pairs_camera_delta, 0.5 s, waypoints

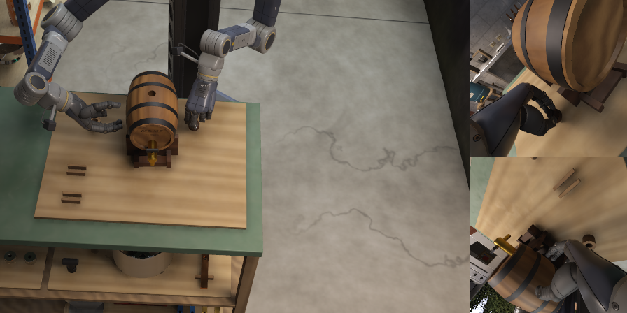R -321 -112 1792, 98 -10 19, -9 60 80, 64, tips 15 8 124, 24 87 125, 6 87 125, -10 40 66, -21 39 59. L -119 -107 1919, -9 59 80, 28 -76 59, 11, tips 15 -33 124, 24 -59 125, 6 -60 125, -10 -41 58, -21 -41 53. Base. Camera 1543, 9 -59 -80

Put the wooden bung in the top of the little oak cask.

R: position x=-9 y=-22 z=-25 rotation rx=-12.2 ry=+1.1 rz=-2.3 grip=-31 thumb thumb_x=+1 thumb_y=+22 thumb_z=-2 index index_x=-1 index_y=-14 index_z=-1 middle middle_x=+0 middle_y=-15 middle_z=-2 ring ring_x=+0 ring_y=+0 ring_z=-3 little little_x=+1 little_y=+1 little_z=-2 | L: position x=+8 y=-34 z=-47 rotation rx=+0.2 ry=-2.8 rz=+0.9 grip=-11 thumb thumb_x=+2 thumb_y=-16 thumb_z=-5 index index_x=-1 index_y=+8 index_z=-3 middle middle_x=+0 middle_y=+9 middle_z=-3 ring ring_x=+0 ring_y=-1 ring_z=-2 little little_x=+0 little_y=-1 little_z=-3 | base forward=+0 left=+0 turn_left=+0.0
